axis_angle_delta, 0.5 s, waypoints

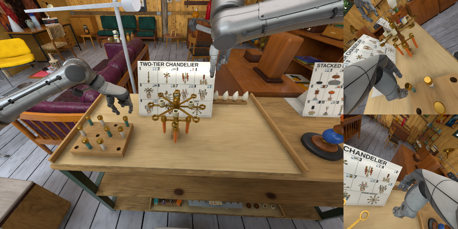R 659 -144 1110, -1 0 -100, 90 -43 0, 55, tips 13 16 134, 25 85 136, 7 88 135, -11 44 71. L 582 246 938, 0 0 -100, -26 97 0, 21, tips 14 -25 135, 16 -78 136, 7 -47 80, -11 -44 71. Base. Camera 139 5 1335, 74 3 -67, 4 -100 0

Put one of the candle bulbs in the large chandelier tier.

right position: 9.4 -8.3 0.9; rotation: 0.00 -0.01 1.00 17.1; gripper: 4.2; thumb: 0.0 0.9 0.0; index: 0.0 -0.7 0.0; middle: 0.0 -0.9 -0.1; ring: 0.0 0.0 -0.1
left position: 0.0 0.0 0.0; thumb: 0.0 0.0 0.0; index: 0.0 0.0 0.0; middle: 0.0 0.0 -0.1; ring: 0.0 0.0 0.0
base: 0.0 0.0 0.0
